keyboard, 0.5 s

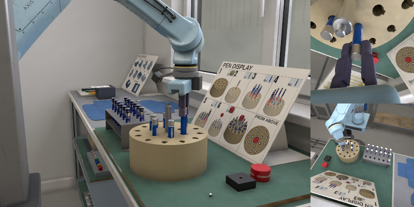R 79 178 777, 0 100 0, 40 0 92, 15. Camera 350, 0 20 98, 100 0 0

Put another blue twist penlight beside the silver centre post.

> f12 x5
